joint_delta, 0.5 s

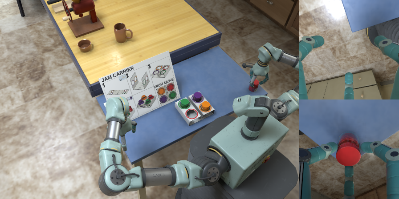R joints 104 97 -97 122 -128 119 -113, 291 -495 891, 0 0 -100, 13 -99 0, 48, tips 0 -32 147, 28 16 147, -28 16 146. L joints 138 63 -120 111 -106 117 -85, 401 359 1038, 0 0 -100, 1 -100 0, 96, tips 0 56 147, 48 -28 147, -48 -28 147. Torso joints 279. Base. Camera -185 633 2143, 49 -36 -79, -62 -78 -3

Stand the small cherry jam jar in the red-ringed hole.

R509489572491477610441476t500513497i485492495m516491495 L500501500500500500500501t500500500i500500500m500500500 B500500500
